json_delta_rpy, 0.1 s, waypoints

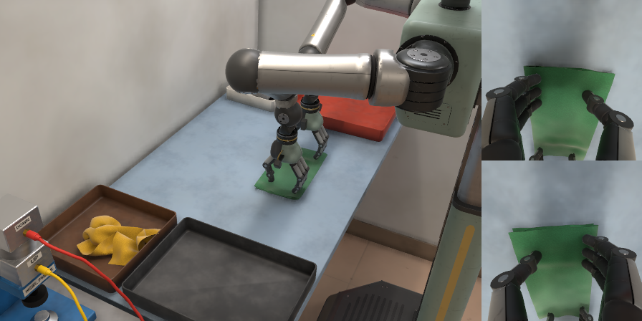R 409 -110 33, 0 0 -100, -100 -3 0, 65, tips 0 -42 145, 23 40 147, 0 41 147, -23 40 147. L 404 87 31, 0 0 -100, 100 3 0, 66, tips 0 42 145, 23 -41 146, 0 -41 147, -23 -41 147. Base. Camera -25 1227 933, 37 -74 -56, -89 -45 0

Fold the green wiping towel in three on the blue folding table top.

{"right": {"position": {"x": 0.0, "y": 0.0, "z": -8.0}, "rotation": {"roll": -0.2, "pitch": -0.4, "yaw": -0.4}, "grip": 0.51, "thumb": {"thumb_x": 0.0, "thumb_y": -0.4, "thumb_z": 0.0}, "index": {"index_x": 0.0, "index_y": 0.4, "index_z": 0.0}, "middle": {"middle_x": 0.0, "middle_y": 0.1, "middle_z": 0.0}, "ring": {"ring_x": 0.0, "ring_y": 0.3, "ring_z": 0.0}}, "left": {"position": {"x": -0.9, "y": -2.7, "z": -8.0}, "rotation": {"roll": 0.2, "pitch": -0.5, "yaw": 0.0}, "thumb": {"thumb_x": 0.0, "thumb_y": 0.4, "thumb_z": 0.0}, "index": {"index_x": 0.0, "index_y": -0.1, "index_z": 0.1}, "middle": {"middle_x": 0.0, "middle_y": -0.2, "middle_z": 0.0}, "ring": {"ring_x": 0.0, "ring_y": -0.3, "ring_z": 0.0}}, "base": {"forward": -0.5, "left": 0.2, "turn_left": 0.0}}
